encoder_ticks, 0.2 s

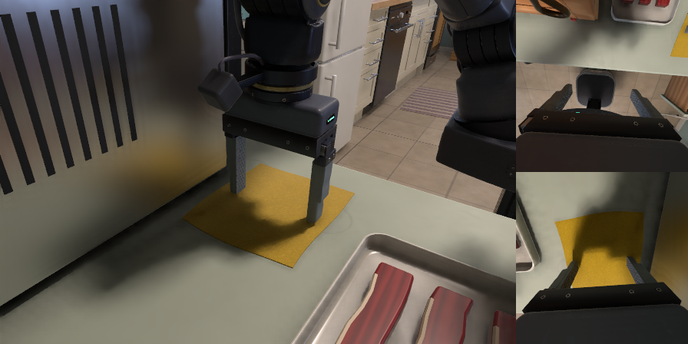R joints 16 46 12 63 -30 71 0, 590 -338 895, 0 0 -100, 3 -100 0, 92. L joints -42 37 -3 74 -14 82 43, 444 -45 1055, 0 0 -100, 0 -100 0, 110. Torso joints 471. Camera 902 -153 1130, -72 -48 -49, -57 82 2
2231,2568,2182,2769,1703,2856,2053,92,1574,2474,2014,2885,1891,2983,2533,110,471

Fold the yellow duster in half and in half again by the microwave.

2232,2572,2181,2770,1703,2851,2053,92,1574,2475,2014,2884,1891,2984,2533,110,471
